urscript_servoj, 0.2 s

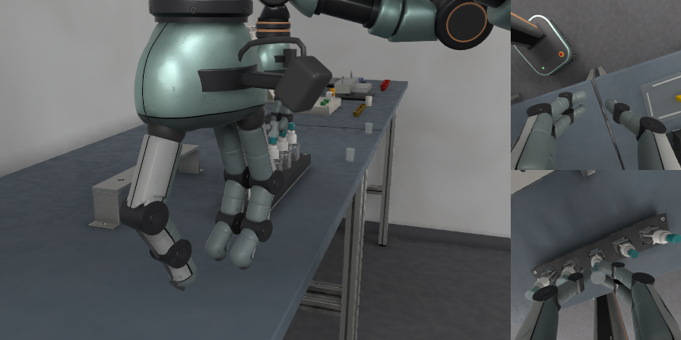R joints -4 13 109 13 -104 130, 391 -292 974, 0 0 -100, -58 -81 0, 9, tips 0 -13 145, 12 11 146, -12 14 146. L joints 2 22 107 23 -108 -120, 421 333 1013, 0 0 -100, 60 80 0, 26, tips 0 22 146, 12 -21 146, -12 -21 147. Torso joints 925. Base. Camera 374 656 1164, 5 -96 -28, -100 -5 0
servoj([-0.0766, 0.2213, 1.9008, 0.2251, -1.8143, 2.2666]) # right
rq_move(237) # right
set_thumb([0.000, -0.013, 0.145]) # right
set_index([0.012, 0.011, 0.146]) # right
set_middle([-0.012, 0.014, 0.146]) # right
servoj([0.0361, 0.3811, 1.8652, 0.4023, -1.8771, -2.1015]) # left
rq_move(203) # left
set_thumb([0.000, 0.022, 0.146]) # left
set_index([0.012, -0.021, 0.146]) # left
set_middle([-0.012, -0.021, 0.147]) # left
set_torso([0.925])
set_base([0.000, 0.000, 0.0000])

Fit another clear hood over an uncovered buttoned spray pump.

servoj([-0.0793, 0.2177, 1.8852, 0.2208, -1.7965, 2.2617]) # right
rq_move(255) # right
set_thumb([0.000, 0.000, 0.139]) # right
set_index([0.012, 0.002, 0.142]) # right
set_middle([-0.012, 0.001, 0.141]) # right
rq_move(202) # left
set_thumb([0.000, 0.022, 0.145]) # left
set_base([0.000, 0.000, 0.0002])
